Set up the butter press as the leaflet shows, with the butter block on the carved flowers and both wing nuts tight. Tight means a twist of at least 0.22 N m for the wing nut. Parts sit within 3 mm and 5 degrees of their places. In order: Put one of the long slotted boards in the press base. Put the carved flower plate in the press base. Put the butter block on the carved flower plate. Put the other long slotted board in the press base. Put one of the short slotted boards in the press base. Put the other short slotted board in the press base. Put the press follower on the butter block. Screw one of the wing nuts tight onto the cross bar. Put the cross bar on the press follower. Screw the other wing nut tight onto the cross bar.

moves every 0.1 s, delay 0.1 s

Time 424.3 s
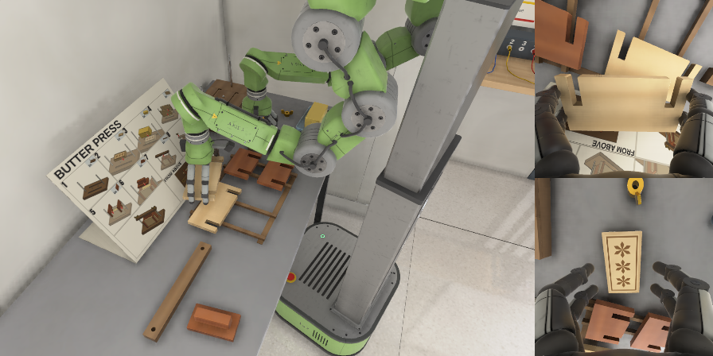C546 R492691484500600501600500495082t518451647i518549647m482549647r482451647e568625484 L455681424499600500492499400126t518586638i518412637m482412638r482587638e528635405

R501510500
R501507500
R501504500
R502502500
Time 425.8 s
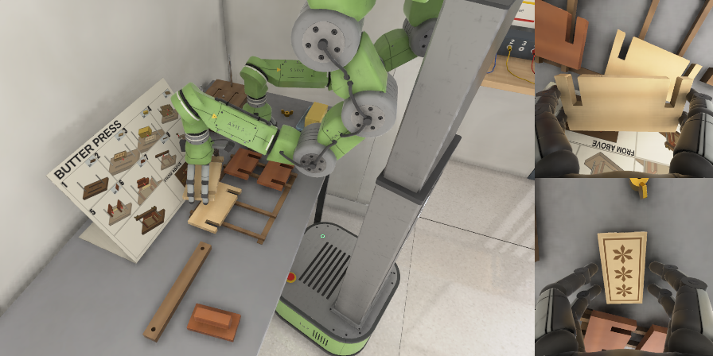C546 R492696485500600501600500495071t518456647i518542647m482542647r482458647e569626484 L455681424499600500492499400126t518586638i518412637m482412638r482587638e528635405

Rt500504500i500495500m500495500r500505500
Rt500505500i500495500m500495500r500505500
Rt500505500i500495500m500495500r500505500
Rt500505500i500495500m500495500r500505500
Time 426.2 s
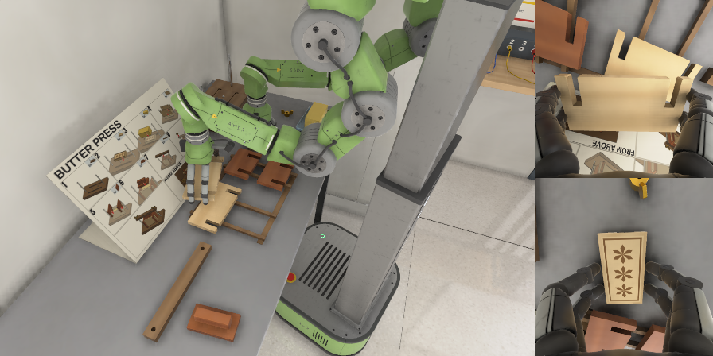C546 R492696485500600501600500495060t518461647i518537647m482537647r482463647e569626484 L455681424499600500492499400126t518586638i518412637m482412638r482587638e528635405

Rt500505500i500495500m500495500r500505500 Li500526510r500477509
Rt500505500i500499500m500499500r500500499
Rt500503499i500495499m500495499r500505499
Rt500510498i500485497m500485497r500516497
Rt500516496i500475493m500475493r500525494
Rt500518496i500473493m500473493r500527493
hold
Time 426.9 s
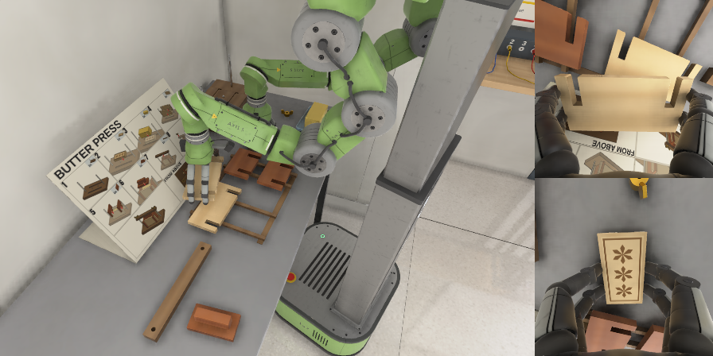C546 R492696485500600501600500495052t518465646i518533646m482534646r482465646e569626484 L455681424499600500492499400126t518586638i518412637m482412638r482587638e528635405

Ri500474493
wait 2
R501496500
R500492500
R500487501
R500483503500501500500
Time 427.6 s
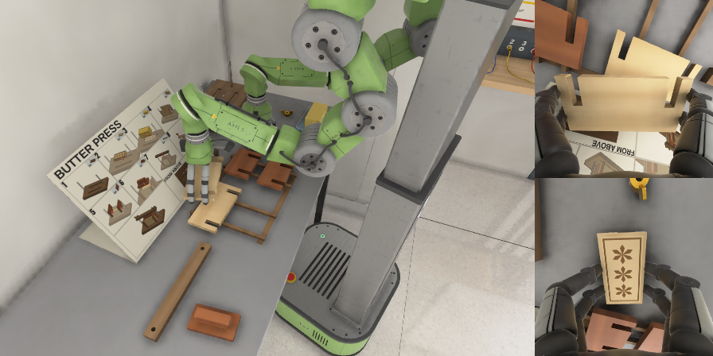C546 R491693485500600501600500495052t518465646i518533646m482534646r482465646e569626484 L455681424499600500492499400126t518586638i518412637m482412638r482587638e528635405

R497480508500502500500
R494481513500503500500
R490483520500504500500
R489486524500505499500
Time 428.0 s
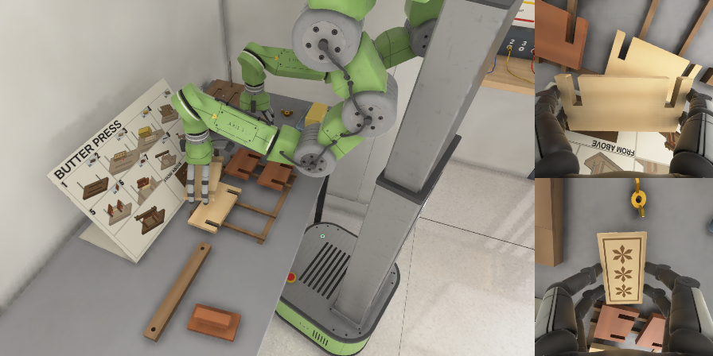C546 R489686490500600500600500491052t518465646i518533646m482534646r482465646e566623486 L455681424499600500492500400126t518586638i518412637m482412638r482587638e528635405

R487489527500506499500
R487491529500507500500
R487492530501507500500
R487492530501507500500
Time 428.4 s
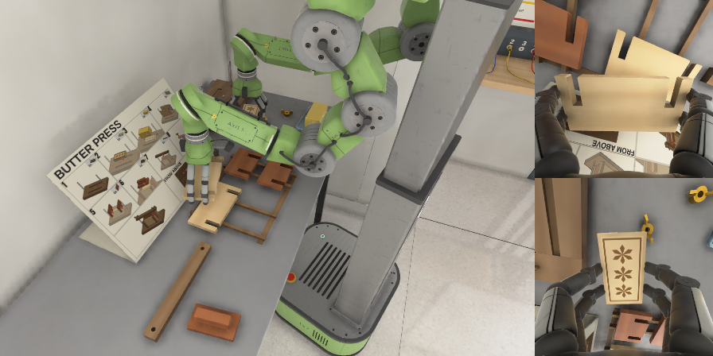C546 R483682502501600500598499481052t518465646i518533646m482534646r482465646e558620489 L455681424499600500492500400126t518586638i518412637m482412638r482587638e528635405

R487492529500507501500
R486492529500507501500
R486493529501507500500
R486492529501506500500
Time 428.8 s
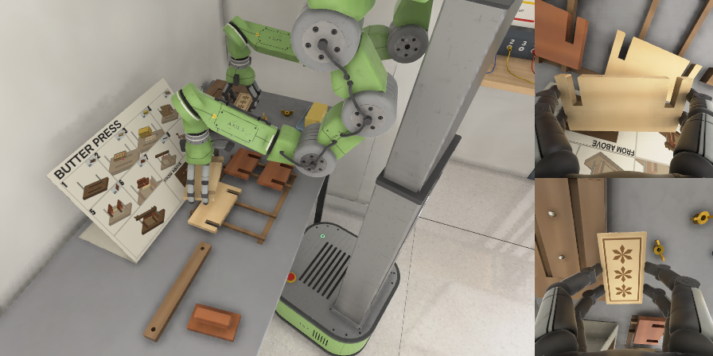C546 R477679515501600500596499471052t518465646i518533646m482534646r482465646e551618494 L455681424499600500492500400126t518586638i518412637m482412638r482587638e528635405

R488493525501505501500 Lm500526510r500478509
R490494519501504501500
R494496512500503501500
R497496507500502500500
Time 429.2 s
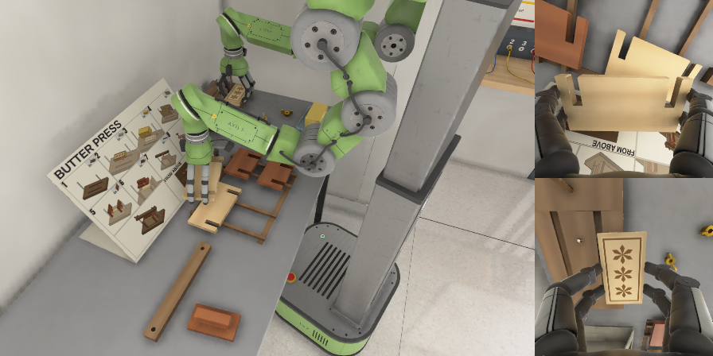C546 R472677524500600500594500465052t518465646i518533646m482534646r482465646e545615499 L455681424499600500492499400126t518586638i518412638m482412638r482587638e528635405

R500498503
hold
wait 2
R501499500500500501500
hold
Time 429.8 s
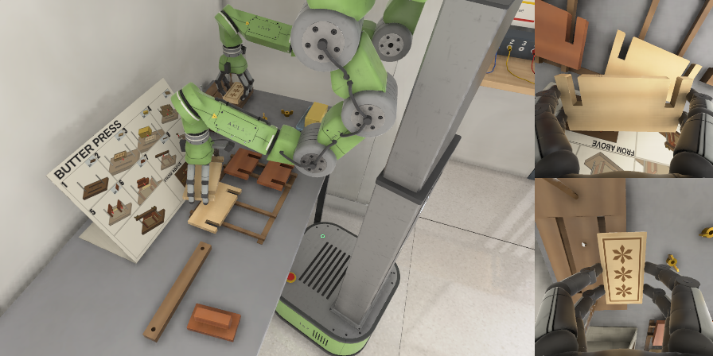C546 R472677525501600500594500465052t518465646i518533646m482534646r482465646e544615499 L455681424499600500492499400126t518586638i518412637m482412638r482587638e528635405

R500500500
R497501500
R493502502
R489502504
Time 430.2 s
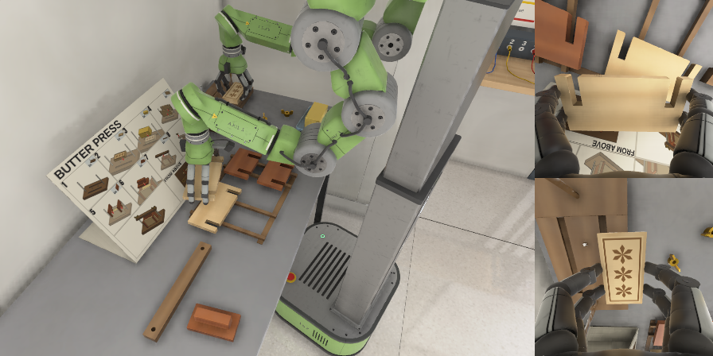C546 R470677525500600500594500465052t518465646i518533646m482534646r482465646e543615500 L455681424499600500492499400126t518586638i518412638m482412638r482587638e528635405

R485504506
R482506506
R480507507501501501500
R480507507
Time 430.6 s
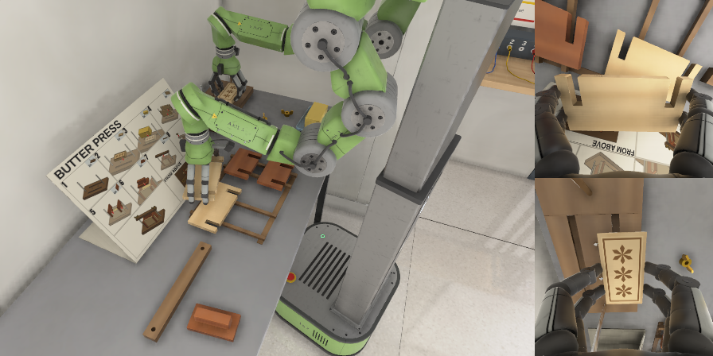C546 R463680527501600500594500465052t518465646i518533646m482534646r482465646e535612502 L455681424499600500492499400126t518586638i518412638m482412638r482587638e528635405

R483508506
R485509506
R490509504
R494507503
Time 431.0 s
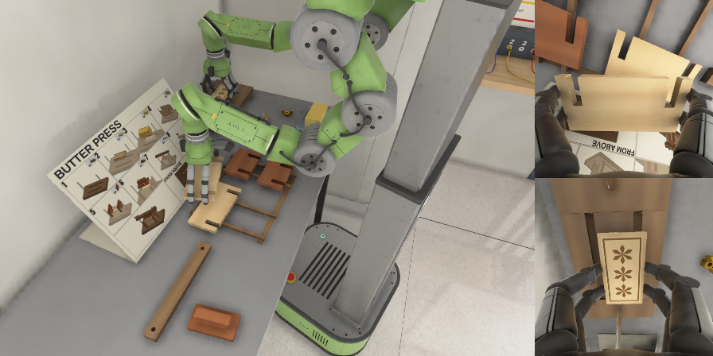C546 R456684530501600501593500464052t518465646i518533646m482534646r482465646e527610505 L455681424499600500492499400126t518586638i518412638m482412638r482587638e529635405

R497506501
R499504501
R501502500500500501500
hold
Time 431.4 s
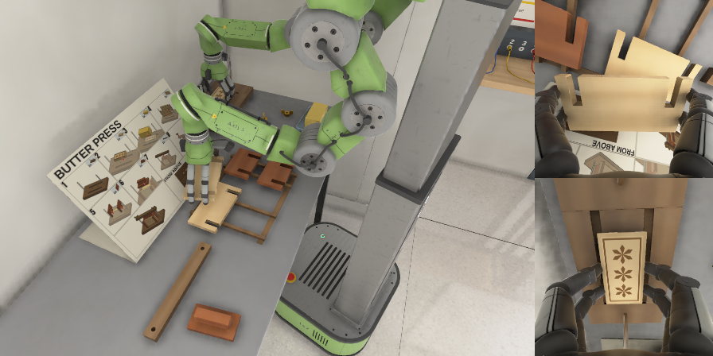C546 R454687531500600501593500464052t518465646i518533646m482534646r482465646e526610505 L455681424499600500492499400126t518586638i518412638m482412638r482587638e529635405

hold
R502500500
R502501500
R501502500
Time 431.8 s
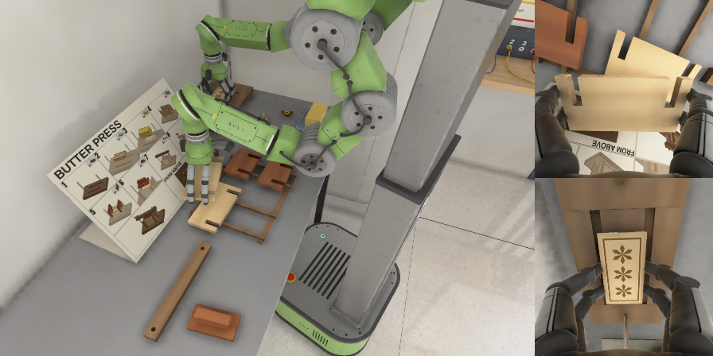C546 R454687531499600501593501464052t518465646i518533646m482534646r482465646e527610505 L455681424499600500492499400126t518587638i518412638m482412638r482587638e529635405

R501503500
R502504500
R501504500
R501505500 Li500527510r500479508
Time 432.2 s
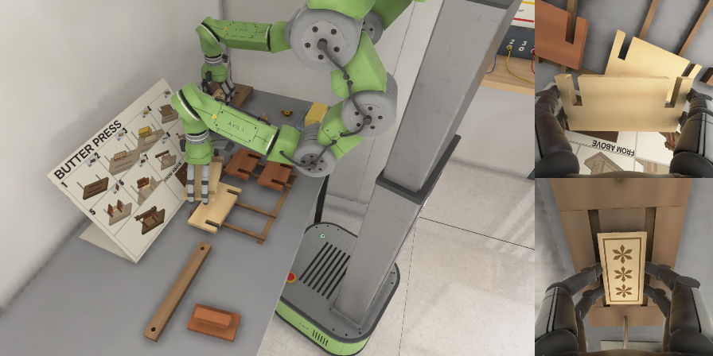C546 R454689531499600501593501464052t518465647i518533646m482534646r482466646e526611506 L455681424499600500492500400126t518586638i518412638m482412638r482587638e529635405

R501503500
R502503500500499500500
hold
hold
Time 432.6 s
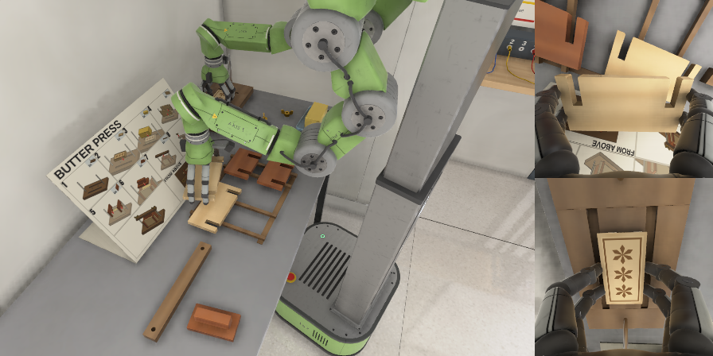C546 R454689531499600501594501465052t518466646i518534646m482534646r482466646e526611506 L455681424499600500492500400126t518587638i518412638m482412638r482587637e528635405

R502504500t500513497i500480496m500480496r500520496
Rt500504499i500493499m500493499r500507499
Rt500499500i500501500m500501500r500499500
Rt500499500i500501500m500501500r500499500
R502503500t500498500i500501500m500501500r500498500
Rt500498500i500502500m500502500r500498500
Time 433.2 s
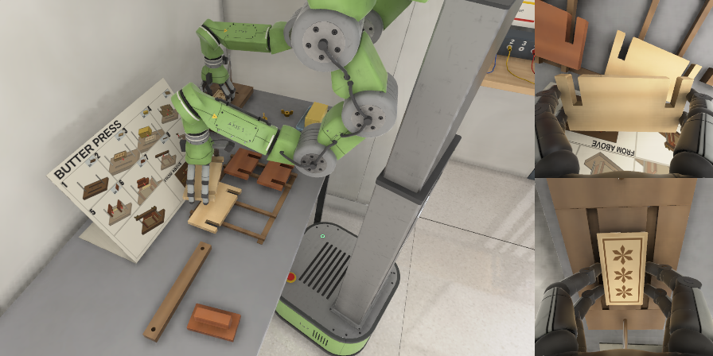C546 R454690531500600501594501465056t518464646i518536646m482536646r482464646e526611506 L455681424499600500492499400126t518587638i518412638m482412638r482587637e528635405

Rt500494500i500506500m500506500r500495500
Rt500488500i500512500m500511500r500488500
Rt500487500m500512500r500487500
Rt500486500i500511500m500512500r500488500
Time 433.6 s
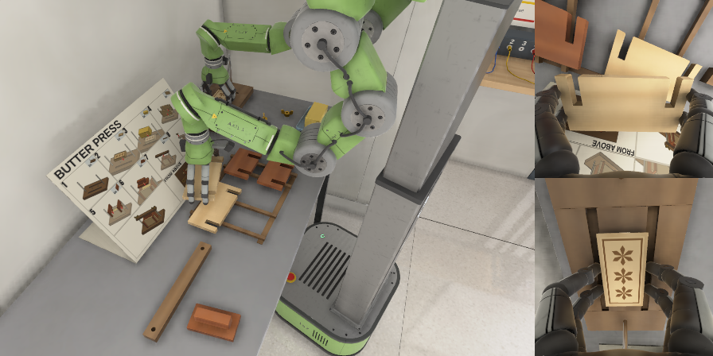C546 R454690531499600501594501465064t518460646i518540646m482540646r482459646e526611506 L455681424499600500492500400126t518587638i518412638m482412638r482587637e529635405

Rt500495500i500511500m500511500r500488500
R503502499500500500500t500502500i500510500m500511500r500499500
Ri500510500m500510500r500503500
Rt500503500m500510500r500504500
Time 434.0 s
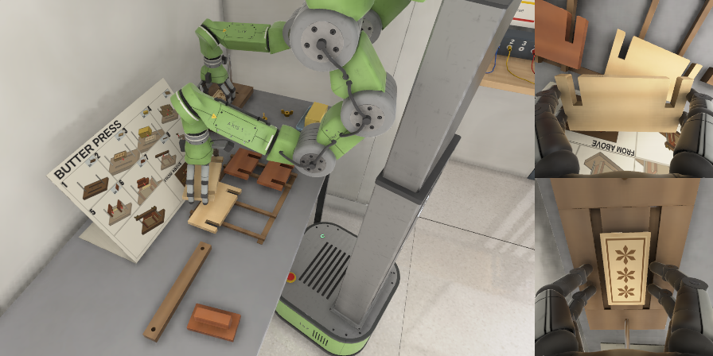C546 R453690531499600501594501465078t518451646i518545646m482545646r482449647e526611506 L455681424499600500492499400126t518587638i518412638m482412638r482587637e529635405

Ri500510500m500510500r500503500
Rm500511500
Ri500511500
Rm500511499
R506500499m500512499
R507496499i500511499
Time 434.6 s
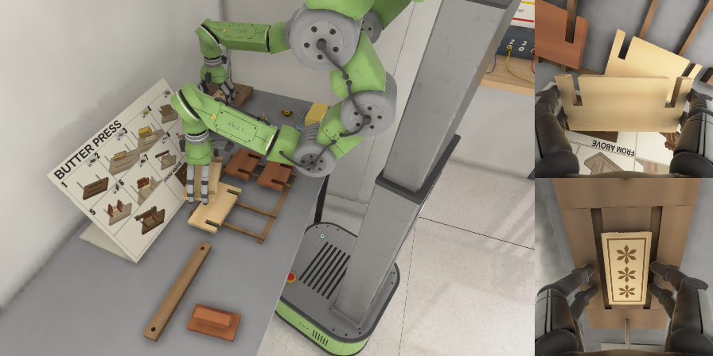C546 R453690531499600501594502465077t518453646i518546647m482546647r482453647e526611506 L455681424499600500492500400126t518587638i518412638m482412638r482587637e529635405

R506489499m500504500
R505482499i500497500m500494500e504494499 Le499501500
R510481497i500493500m500492500
R516482495i500492500m500493500
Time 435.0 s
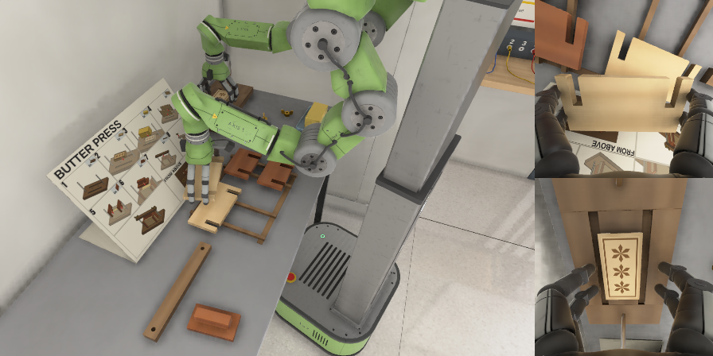C546 R456684530499600501594501465085t518453646i518554646m482552646r482453647e530610504 L455681424499600500492499400126t518587638i518412638m482412638r482587637e529635405

R523487492i500495500
R529491490
R535496488
R538499489
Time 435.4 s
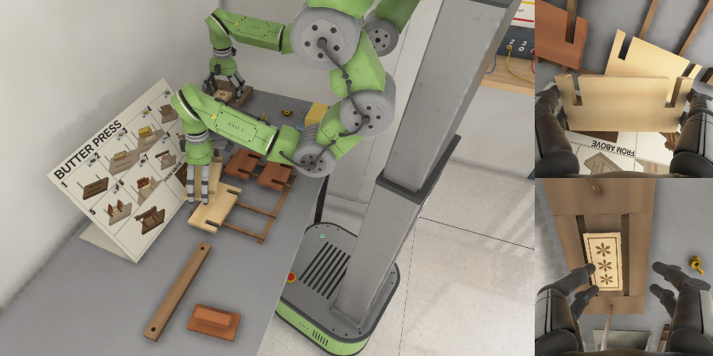C546 R466680527498600501594502465079t518453646i518547646m482547646r482453647e542615500 L455681424499600500492500400126t518587638i518412638m482412638r482587637e528635405

R540501490
R540501491500501499500
R539501492
R539501493
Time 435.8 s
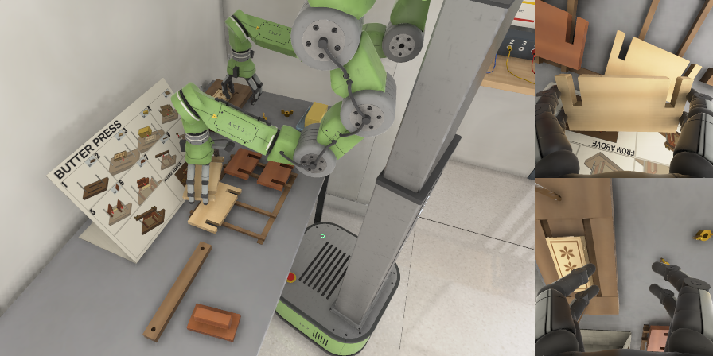C546 R482680522498600502593502464078t518453646i518547646m482547646r482453647e557620495 L455681424499600500492500400126t518587638i518412638m482412638r482587637e528635405

R539501494499501498500
R539501494
R540501494499501499500
R540501494
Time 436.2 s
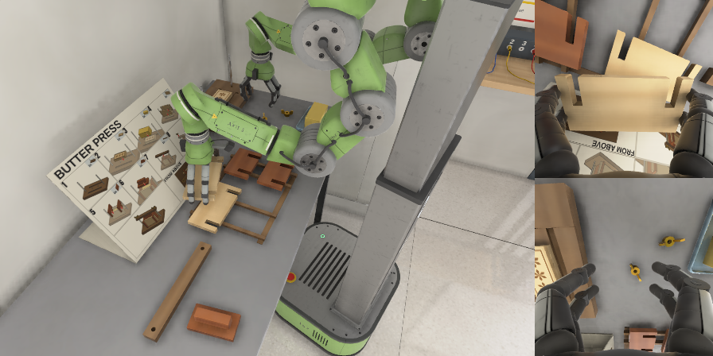C546 R498680519499600501593501463078t518453646i518547646m482547646r482453647e572621490 L455681424499600500492500400126t518587638i518412638m482412638r482587637e528635405

R539501494500501499500
R539501494
R539501493
R539501493499501499500e531503486
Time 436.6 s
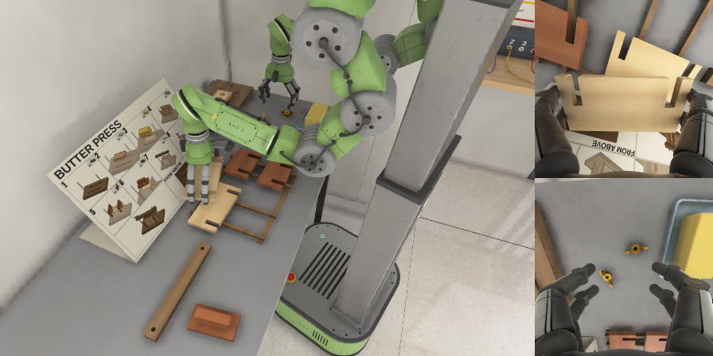C546 R514680517499600501593501462078t518453646i518547646m482547646r482453647e586621484 L455681424499600500492500400126t518587638i518412638m482412638r482587637e528635405

R539501493e530506485
R539501493500501499500e529507484 Le501497500
R538501493e528507483 Le501494500
R536501494500501499500
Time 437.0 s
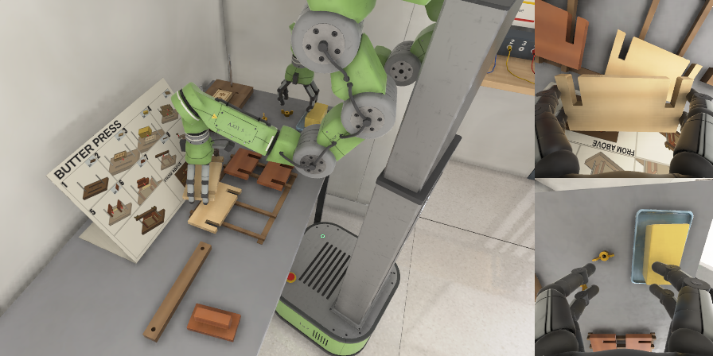C546 R530680514499600501592501461078t518453646i518547646m482547646r482453647e600624477 L455681424499600500492500400126t518587638i518412638m482412638r482587637e528635405

R531502495
R525502496
R517502497
R510501498
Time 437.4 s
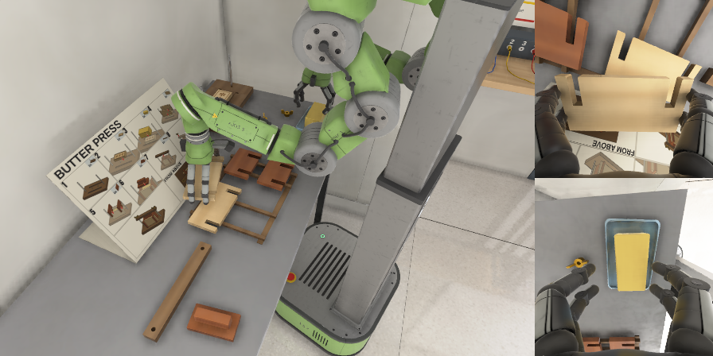C546 R542681511500600500592501460078t518453646i518547646m482547646r482453647e608623470 L455681424499600500492500400126t518587638i518412638m482412638r482587637e528635405

R505500499
Re498517501
Re497517502
Re497514502
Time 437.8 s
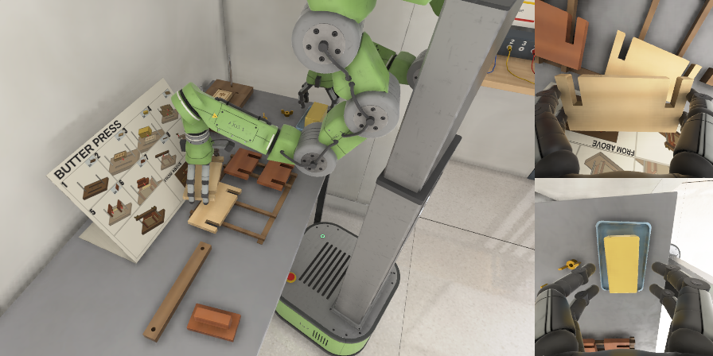C546 R544681511500600500592500460078t518453646i518547646m482547646r482453647e608623470 L455681424499600500492499400126t518587638i518412638m482412638r482587637e528635405

R500500500
Re497512502
R501500500e500501500
R501501500e500500500
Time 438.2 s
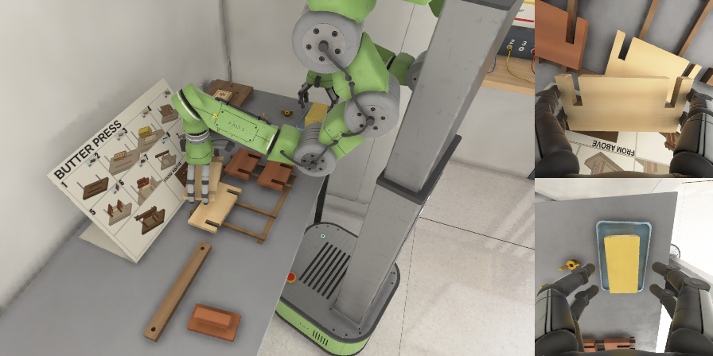C546 R544681511500600500592500460078t518453646i518547646m482547646r482453647e608624470 L455681424499600500492499400126t518587638i518412638m482412638r482587637e528634405

R501502500
R500505500
R499507501e498506501
R499510501e497509502 Lr500478509
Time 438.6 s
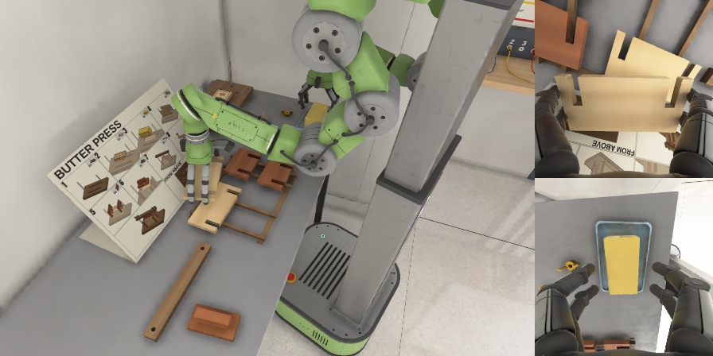C546 R544683511500600500592500460078t518453646i518547646m482547646r482453647e608625470 L455681424499600500492499400126t518587638i518412638m482412638r482587637e528635405

R500512501
R500513501
R499513501
R500511500500501499500
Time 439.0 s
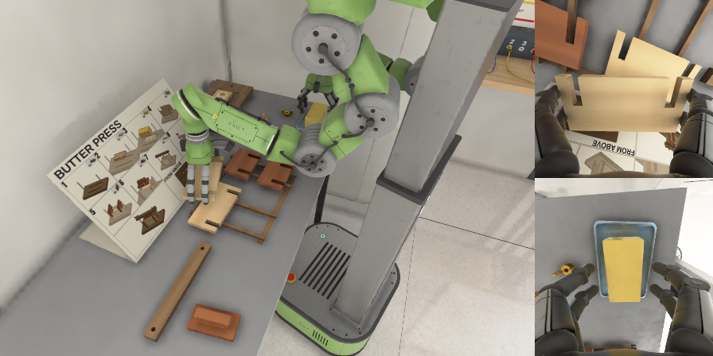C546 R543688512500600500592500460078t518453646i518547646m482547646r482453647e607628470 L455681424499600500492499400126t518587638i518412638m482412638r482587637e528635405

R500508501
R501506501500500500500
R501503501
hold
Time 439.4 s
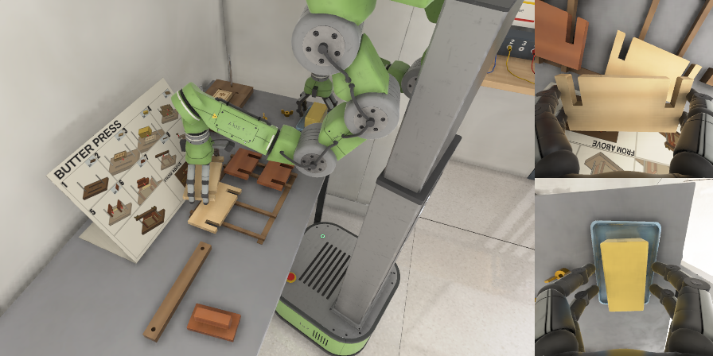C546 R543691512501600500592499460078t518453646i518547646m482547646r482453647e607629470 L455681424499600500492499400126t518587638i518412638m482412638r482587637e528635405

R500500500
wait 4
R500500499
hold
hold
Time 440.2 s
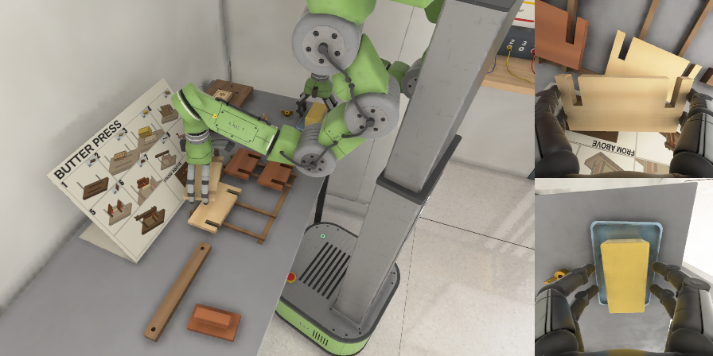C546 R543691512501600500592499460078t518453646i518547646m482547646r482453647e607629471 L455681424499600500492499400126t518587638i518412638m482412638r482587637e528635405

R500500500
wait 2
Rt500503500i500494500m500494500r500505500
hold
Rt500503500m500494500r500505500
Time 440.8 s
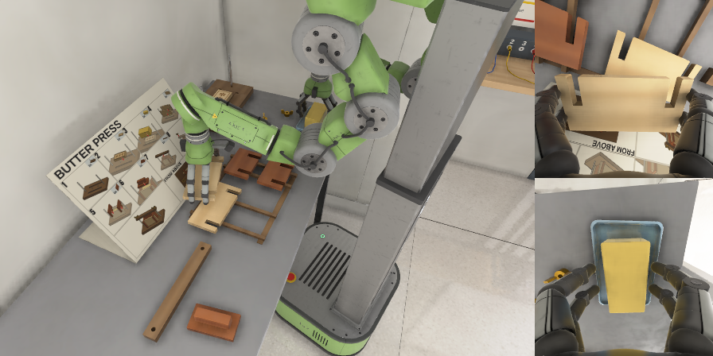C546 R543692512501600500592499460072t518455646i518543646m482543646r482456647e607629471 L455681424499600500492499400126t518587638i518412638m482412638r482587637e528635405

Rt500504500i500495500m500495500r500505500
Rt500505500i500495500m500495500r500505500
Rt500505500i500495500m500495500r500505500
Rt500505500i500495500m500495500r500505500
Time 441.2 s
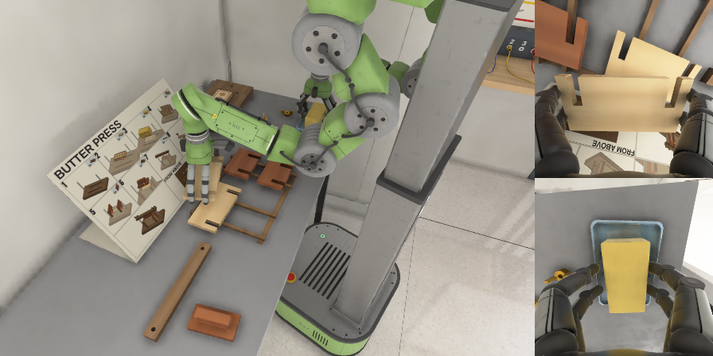C546 R543692512501600500592499460062t518460646i518538646m482538646r482461647e607629471 L455681424499600500492499400126t518587638i518412638m482412638r482587637e528635405

Rt500505500i500495500m500495500r500505500
Rt500505500i500495500m500501500r500505500
Rt500505500i500495500r500505500
Rt500505500i500501500r500505500
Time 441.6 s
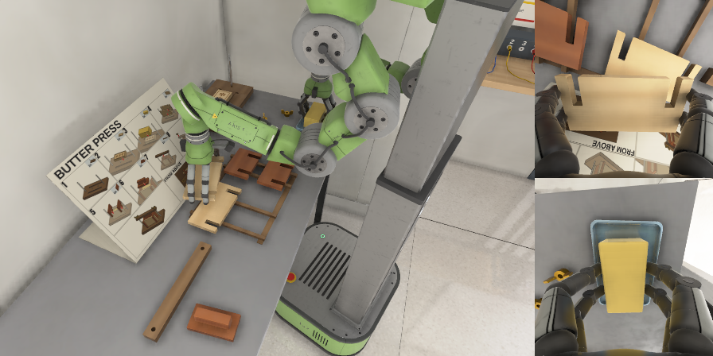C546 R543692512501600500592499460052t518467646i518534647m482537646r482467647e607629471 L455681424499600500492499400126t518587638i518412638m482412638r482587637e528635405

Rt500505500i500501500r500499500
Rt500502500i500494499m500495500r500504499
Rt500505499i500486498m500489499r500509498
Rt500507498i500482497m500485498r500514497
Rt500508498
Ri500485497m500488498
Rm500489498
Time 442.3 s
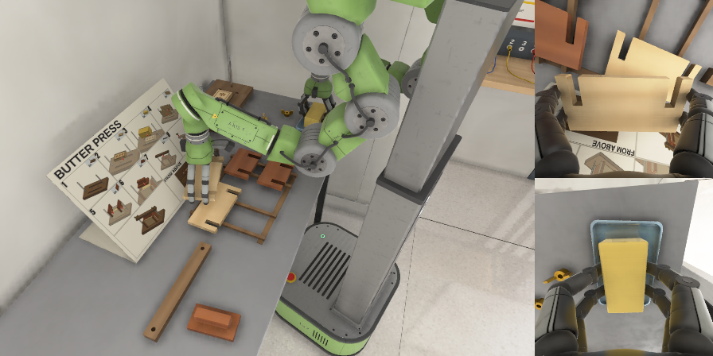C546 R543692512501600500592499460049t518468646i518533646m482534646r482468646e607629471 L455681424499600500492499400126t518587638i518412638m482412638r482587637e528635405

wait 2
R500497500
R500495500
R499491500e498502501
R498487501e497503502
R494484501e494505505 Le500500500
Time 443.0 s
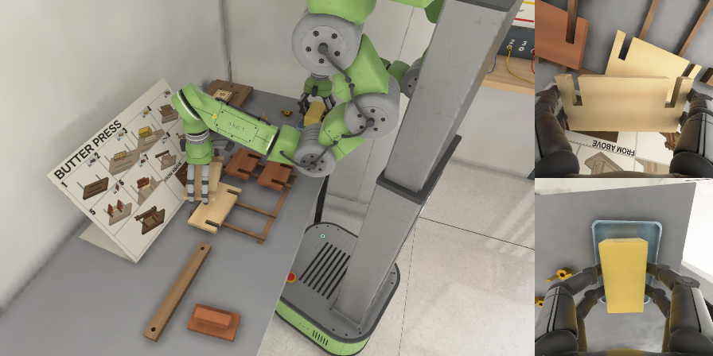C546 R542689512501600500592499460049t518468646i518533646m482534646r482468646e606630471 L455681424499600500492499400126t518587638i518412638m482412638r482587637e528636405

R489484501e490505508
R484486502e486503511
R479488503500499500500e482501514
R474492504
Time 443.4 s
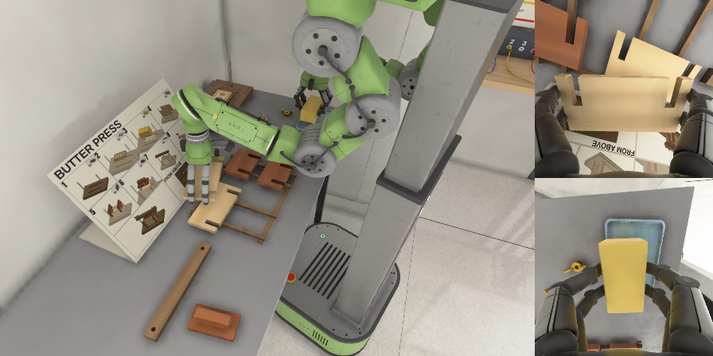C546 R537683513501600500592499460049t518468646i518533646m482534646r482468646e601631475 L455681424499600500492499400126t518587638i518412638m482412638r482587637e528635405

R471495504
R470497504
R470497505500499500500
R470496505
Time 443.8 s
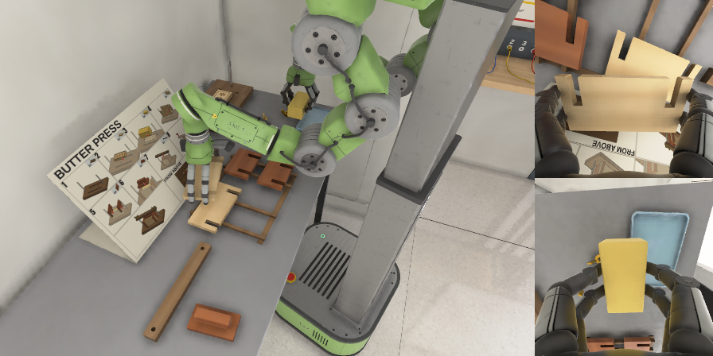C546 R525682515501600500592499461049t518468646i518533646m482534646r482468646e590633482 L455681424499600500492499400126t518587638i518412638m482412638r482587637e528635405

R470496504
R471496504
R471496504501499501500
R470495505
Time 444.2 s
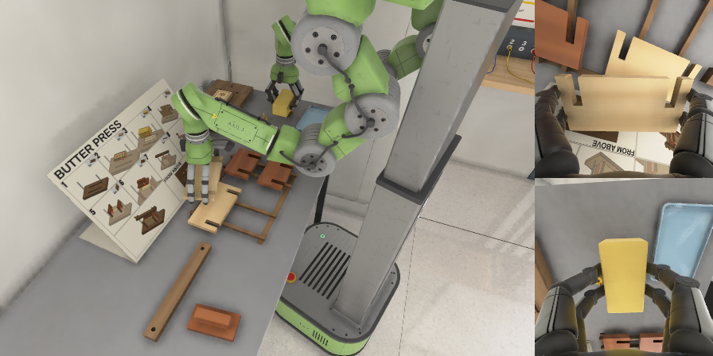C546 R511681517502600500592498462049t518468646i518533646m482534646r482468646e578632488 L455681424499600499492499400126t518587638i518412638m482412638r482587637e528635405

R470496505
R470496505
R470497505500499501500
R470496505
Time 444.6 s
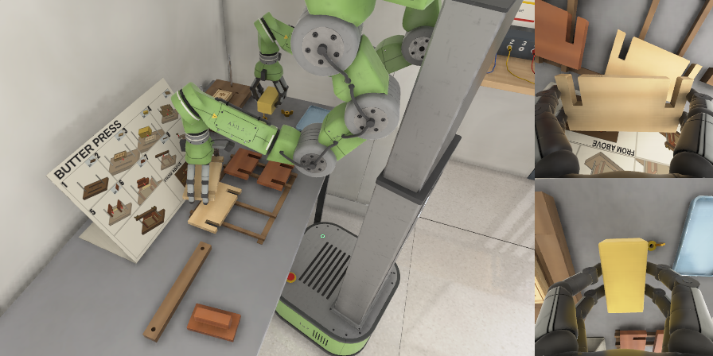C546 R498679520502600501593499462049t518468646i518533646m482534646r482468646e566631492 L455681424499600499492499400126t518587638i518412638m482412638r482587637e528635405

R469496505
R470496505501499501500
R470497505
R471497506
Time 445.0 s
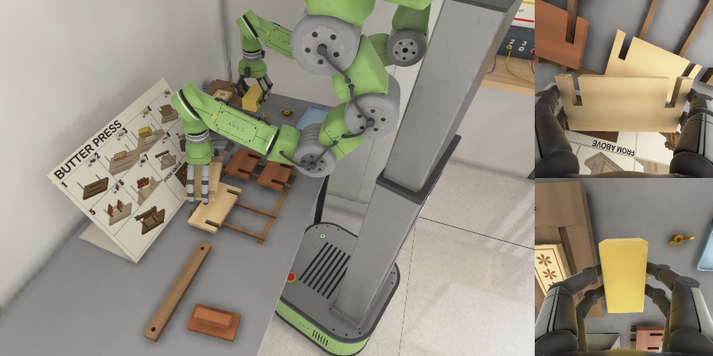C546 R485679522502600501593499464049t518468646i518533646m482534646r482468646e554628496 L455681424499600499492499400126t518587638i518412638m482412638r482587637e528635405

R472497507
R472498508
R471498509
R471499510
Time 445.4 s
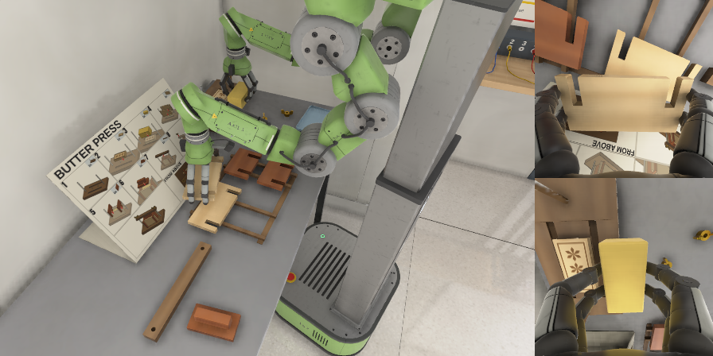C546 R472678526502600501593499464049t518468646i518533646m482534646r482468646e542624500 L455681424499600500492499400126t518587638i518412638m482412638r482587637e528635405

R472500510
R475501509
R479501508
R483501507
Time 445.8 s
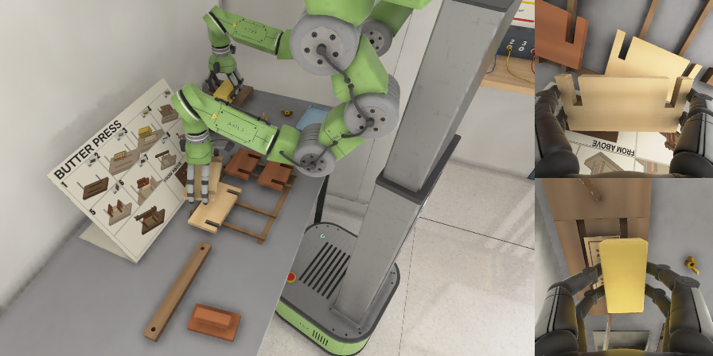C546 R460679530502600501593499464049t518468646i518533646m482534646r482468646e531618504 L455681424499600500492499400126t518587638i518412638m482412638r482587637e529635405

R487502505
R493502503
R497501502
hold
